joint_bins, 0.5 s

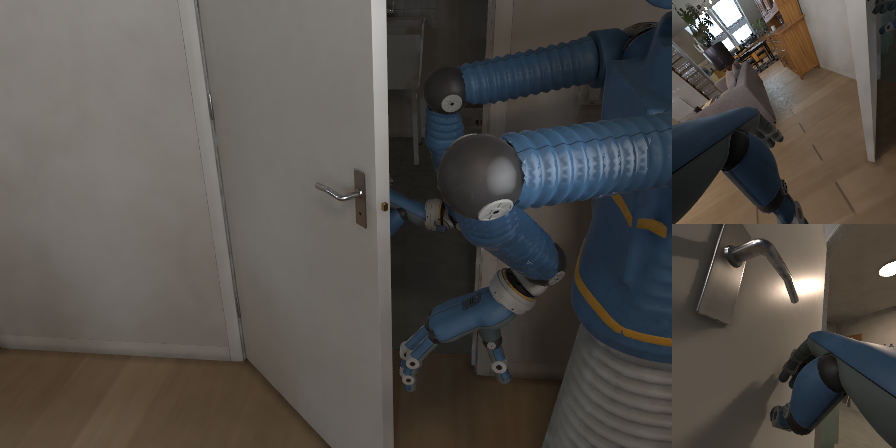R joints 88 -12 -19 103 19 96 46, 740 -351 828, 80 13 -59, 58 -41 70, 53, tips 27 36 198, 37 115 200, 7 114 200, -22 115 194. L joints 100 31 30 139 14 74 -44, 448 203 798, 0 0 -100, -100 0 0, 154, tips 26 17 196, 37 -167 198, 7 -168 200, -22 -169 194. Torso joints 330. Camera 478 1333 1701, 16 -88 -45, -99 -15 -5

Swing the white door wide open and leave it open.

156 132 153 106 119 85 121 88 128 128 128 127 127 128 128 128 128 128 128 128 127 128 128 127 127 128 128 255 128 128 128 128 128 128 128 128 128 128 128 128 130
